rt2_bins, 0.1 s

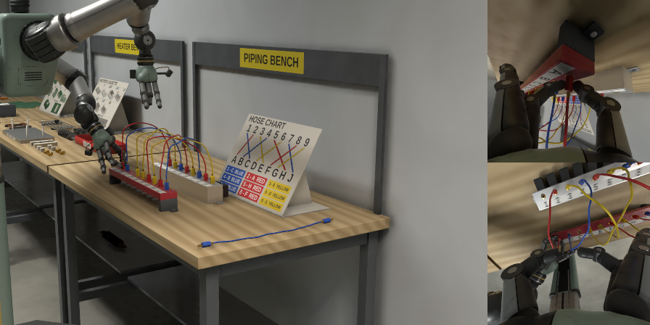R 435 -181 294, 0 -2 -100, -20 -98 2, 24, tips 0 -22 129, 23 101 131, 0 20 131, -23 101 131. L 354 -116 80, 37 -57 -74, 82 57 -3, 9, tips 0 15 144, 23 -87 141, 0 -12 146, -23 -82 143. Base. Camera -555 -2437 608, 52 83 -21, 85 -53 0

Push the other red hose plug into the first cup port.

0 128 128 128 128 128 128 206 128 128 128 128 128 128 128 128 128 128 128 128 128 128 128 128 128 128 235 128 130 128 128 128 128 128 127 127 128 128 128 128 128 128
